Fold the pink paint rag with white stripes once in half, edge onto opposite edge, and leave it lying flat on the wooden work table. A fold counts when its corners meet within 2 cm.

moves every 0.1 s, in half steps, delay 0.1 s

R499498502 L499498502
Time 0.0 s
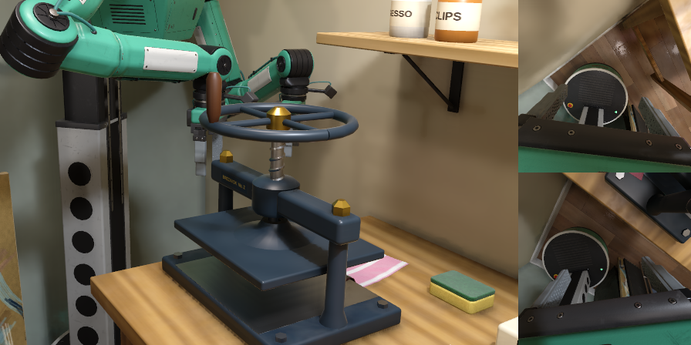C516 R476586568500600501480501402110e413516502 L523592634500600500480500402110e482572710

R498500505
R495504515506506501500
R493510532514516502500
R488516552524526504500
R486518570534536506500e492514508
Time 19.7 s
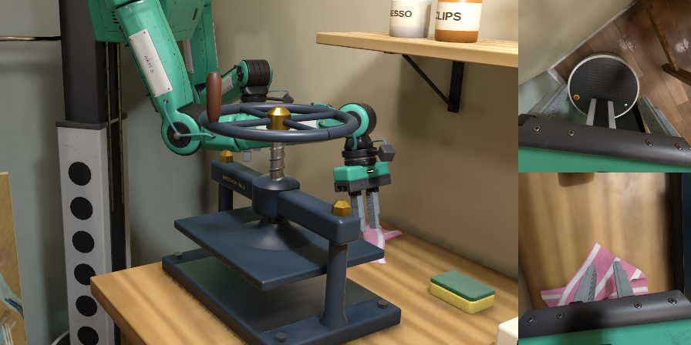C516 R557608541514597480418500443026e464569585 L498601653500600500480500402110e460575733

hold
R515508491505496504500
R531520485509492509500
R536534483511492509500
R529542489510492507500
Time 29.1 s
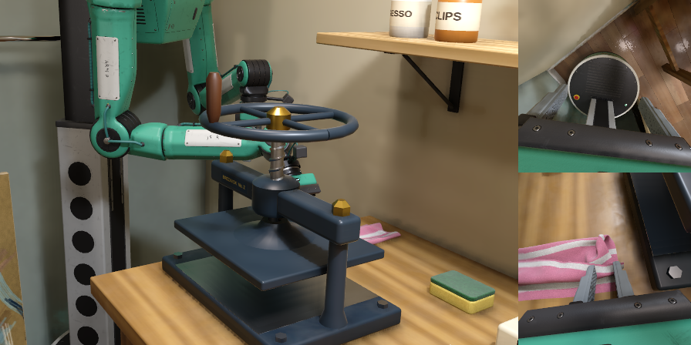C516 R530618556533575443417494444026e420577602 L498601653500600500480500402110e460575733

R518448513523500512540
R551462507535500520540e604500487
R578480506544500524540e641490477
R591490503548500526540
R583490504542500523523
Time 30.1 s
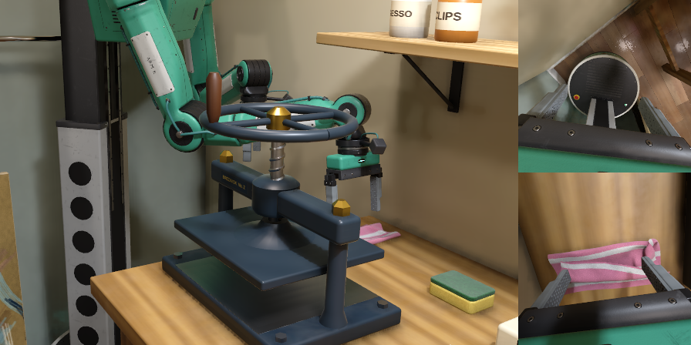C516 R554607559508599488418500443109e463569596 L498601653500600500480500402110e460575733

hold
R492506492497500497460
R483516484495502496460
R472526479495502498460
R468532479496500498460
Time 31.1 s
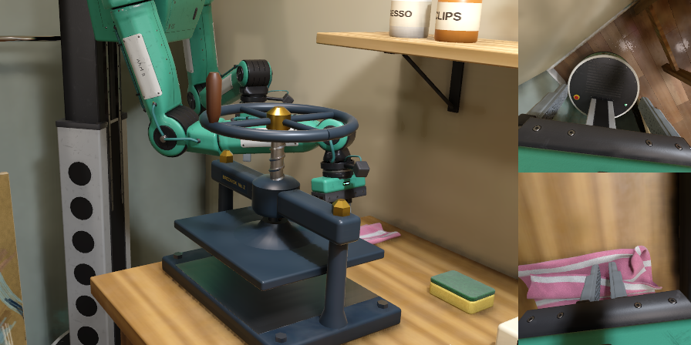C516 R547620553510598485417500444014e454573595 L498601653500600500480500402110e460575733

R495512507
R489504515
R483498523500500500521
R483496534
R487498538499500497534
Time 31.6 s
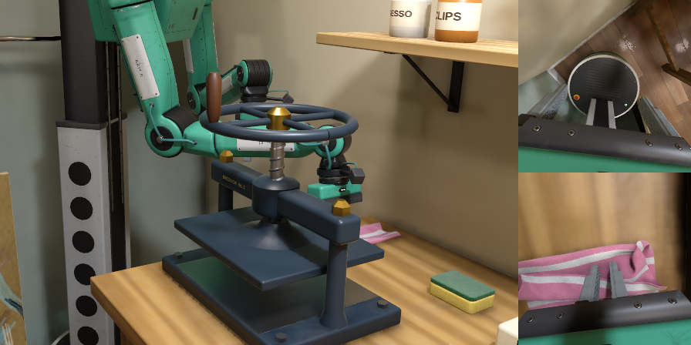C516 R545622556510598485417500444026e452573597 L498601653500600500480500402110e460575733

R496498540497500497500
R504498541496500498529
R511498544496500498500
R515498544498500499529
R518498543499500497500e506500501
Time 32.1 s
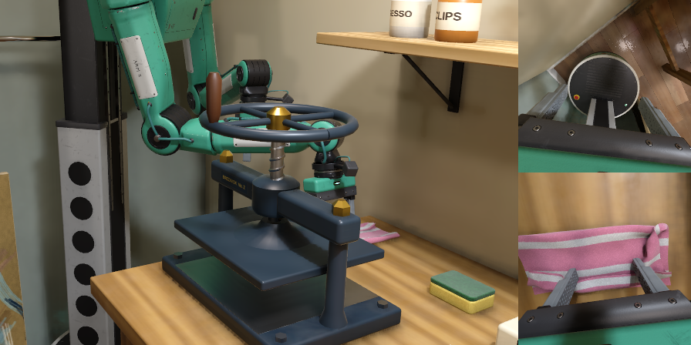C516 R545622568512598483417500444095e450573605 L498601653500600500480500402110e460575733

R521496542497500497500e506500487
R521498542e509498495
R522496545498500499500e516494509
R515494544499500497500e510498502
R509488539497500497500e501500492
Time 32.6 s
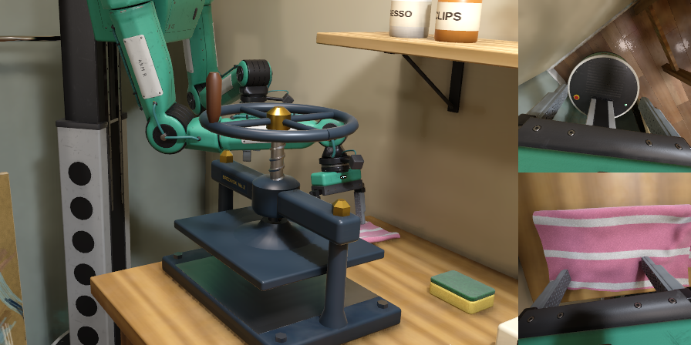C516 R551622579513597481417500444110e452573605 L498601653500600500480500402110e460575733

R495474526e494502493
R485454513
R479434493502502501500
R477422477502506501500
R477420463502510501500
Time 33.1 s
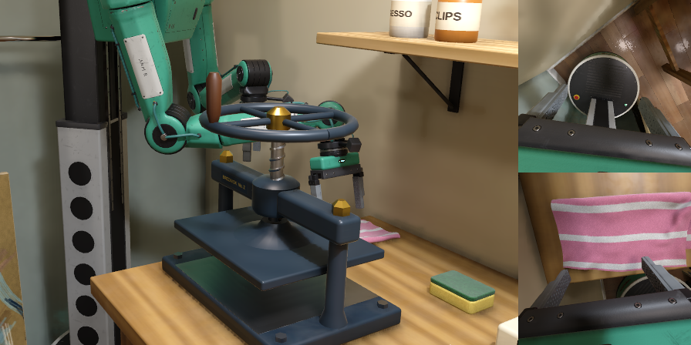C516 R549613583514597480417500444110e450573604 L498601653500600500480500402110e460575733

R479424458500510500500
R482438461499508502500
R486454472499506502500
R492474483
R498490495500502500500
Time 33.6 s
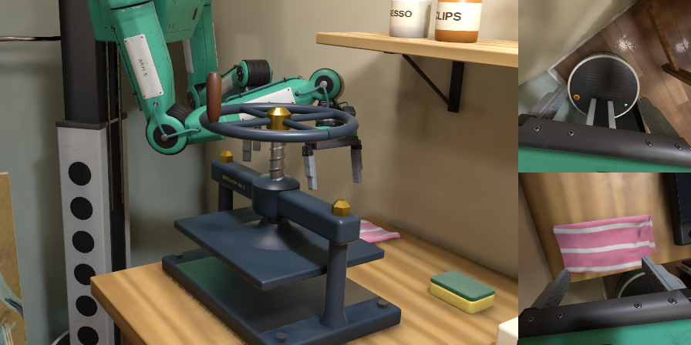C516 R544596575512597479413500450110e452573602 L498601653500600500480500402110e460575733

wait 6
R498498499
hold
hold
R504520482507502503500
R507542464513504506500
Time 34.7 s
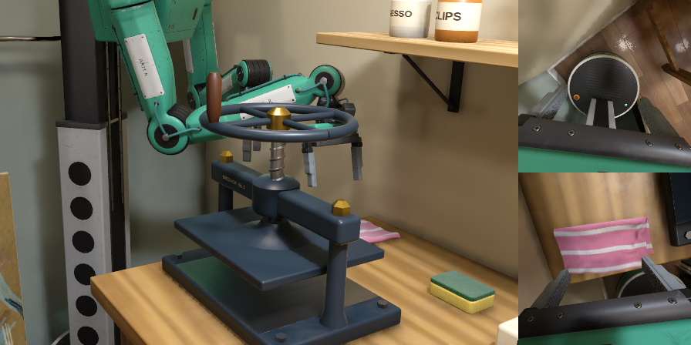C516 R544595574511597480413500451110e453573601 L498601653500600500480500402110e460575733

R512560448517506510500
R513570440521506512500
R513570440522506510500
R511566450518506508500
R505560469511504505500
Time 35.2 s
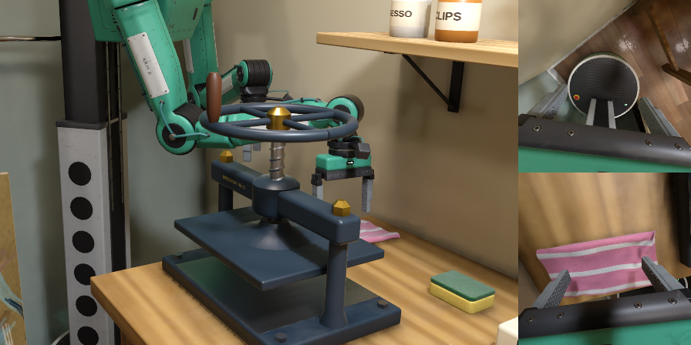C516 R548612559501600497410500456110e462570592 L498601653500600500480500402110e460575733

R501550487
R498534499
R498518499500500500500
R501508494500498500500
R506502487500496500500
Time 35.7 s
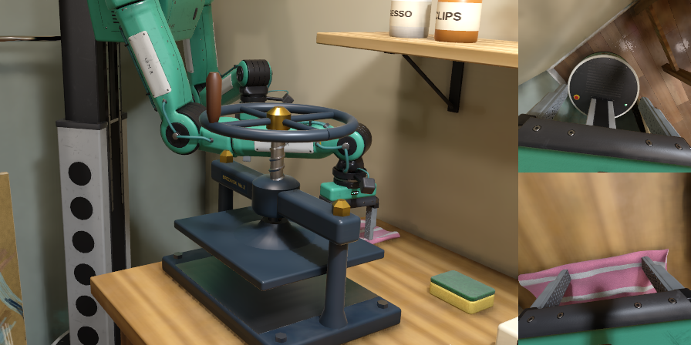C516 R549622556500600500410500457110e462570590 L498601653500600500480500402110e460575733

R508498482500494500500
R508498477500494500500
R508498477501494498500
R506496481501494498500
R503492488
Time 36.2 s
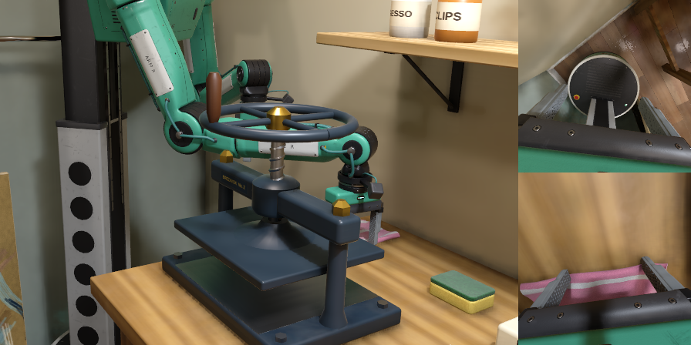C516 R551623550500600501412500452110e465568585 L498601653500600500480500402110e460575733

R500484496498498499500
R499466502
R497448507
R489436524495500498500
R481432542487500494500
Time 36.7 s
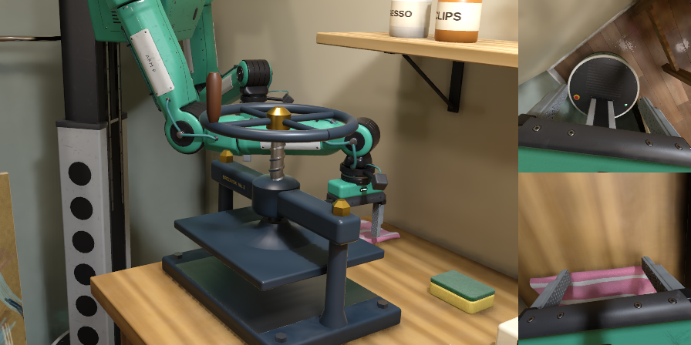C516 R552616550500600500413500451110e465568586 L498601653500600500480500402110e460575733

R478436560483498490500e460518537
R475442566481498489500
R474444567481500489500
R476446564483500490500
R481456553485498494500
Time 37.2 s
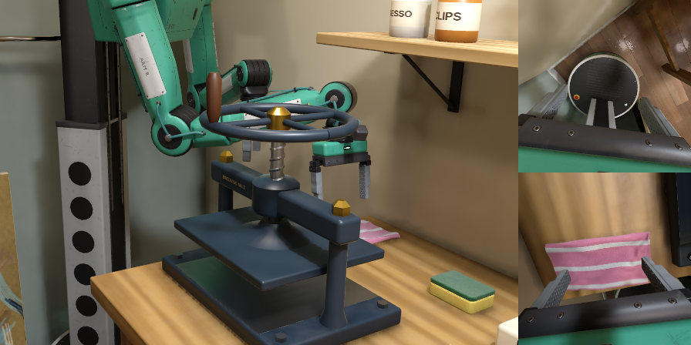C516 R546600564509598485413500450110e455572596 L498601653500600500480500402110e460575733

R485468539489498495500
R491482520
R497494507498500499500
hold
hold
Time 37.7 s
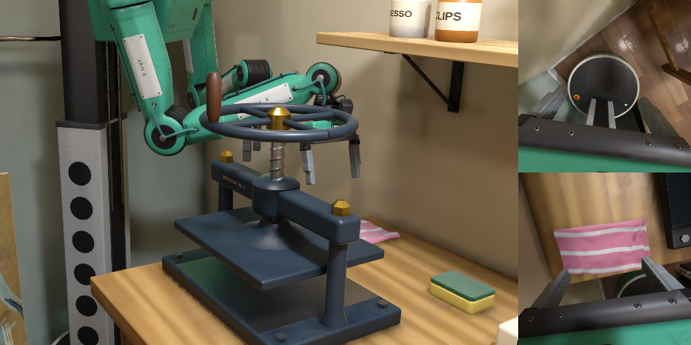C516 R543593573513596477414500449110e451573601 L498601653500600500480500402110e460575733

R489528504493502495500
R482558507486502492500
R473584512481504489500
R473592512477504488500
R475582511479502488500
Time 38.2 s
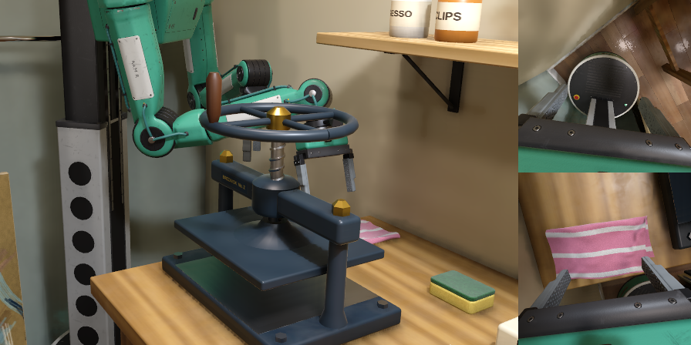C516 R540607575518593467412500452110e438576603 L498601653500600500480500402110e460575733

R481562509484502491500e457506498
R489534506
R496510500497500497500
hold
hold
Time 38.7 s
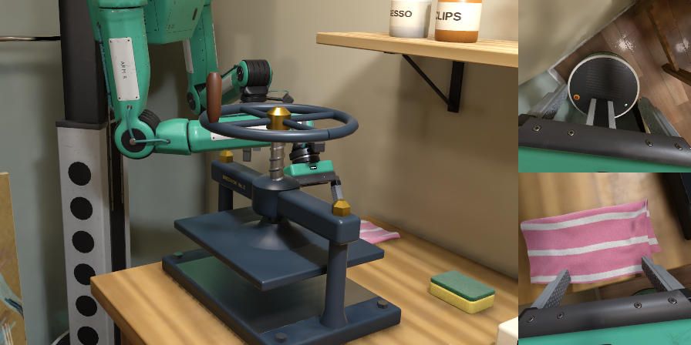C516 R537618576523588458412500453110e432577603 L498601653500600500480500402110e460575733

R496510505500498500500
R494522508500496500500
R495526507
R497518503
R497512501
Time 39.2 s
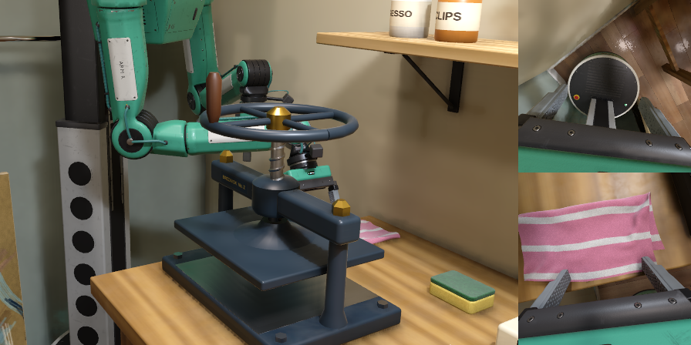C516 R536622577524588458413500451110e431577603 L498601653500600500480500402110e460575733

R498508499
R498508495
R499508487
R501508478
R502508475
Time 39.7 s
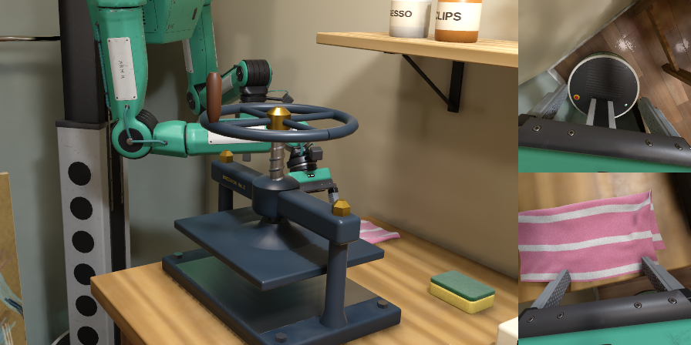C516 R536622576523587457413500451110e431577603 L498601654500600500480500402110e460575733

R501508474
R500508476
R498508484
hold
hold
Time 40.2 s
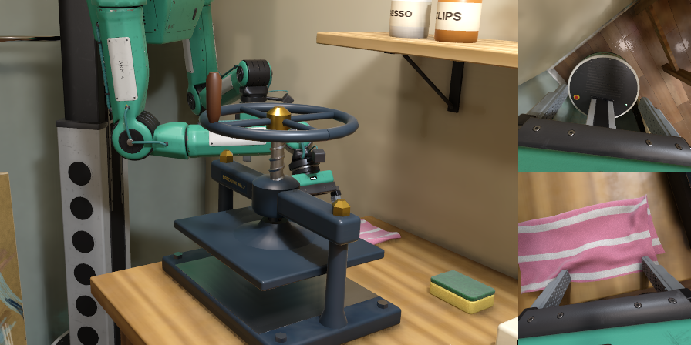C516 R537622571523587458413500451110e432577600 L498601653500600500480500402110e460575733

R496508494502496501500
R498508490502492501500
R499508488501488498500
R499508488501486498500
R498508490500486500500
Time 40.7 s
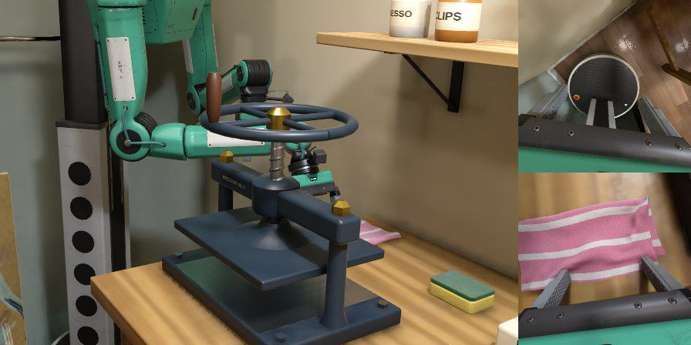C516 R537622570526588460417500445110e430577597 L498601653500600500480500402110e460575733

R498508490500488500500
hold
hold
hold
R499502497
R502498496502498501490
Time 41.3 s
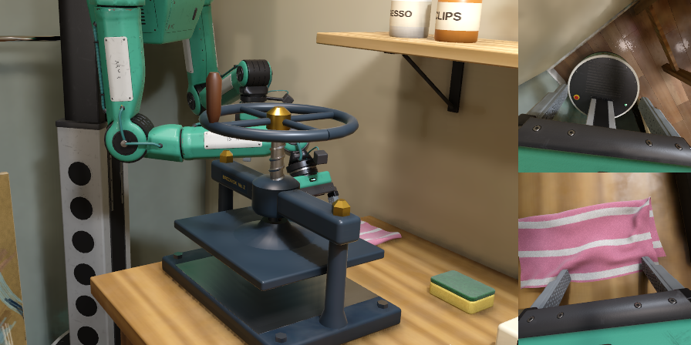C516 R538622569528587461420499441110e429577595 L498601653500600500480500402110e460575733

R506496487504498502490
R506494476505500502490
R506494468505500502490
R505496463505500502490
R507498459507500505488
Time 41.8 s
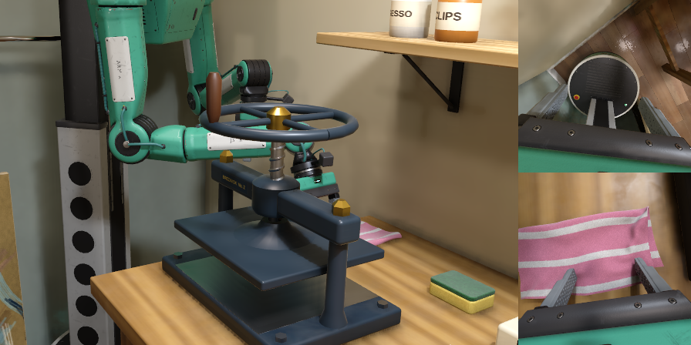C516 R539622564527589464420500440090e432577592 L498601653500600500480500402110e460575733

R509500460508500506490
R513500462510500507496
R514500463510500507500
R517498466508500506500
R519498467508500506500
